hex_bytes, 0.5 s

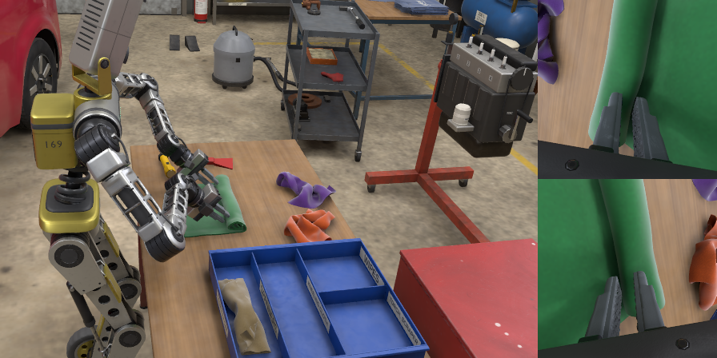R -65 1094 1688, 67 68 31, 67 -73 16, 15. L -115 1092 1894, 74 67 3, -66 73 -16, 13. Base. Camera 1130, 4 49 87, 100 -7 0

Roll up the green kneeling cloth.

8027F77C3800800800DE27F67FB7C17F7801800D70800800800
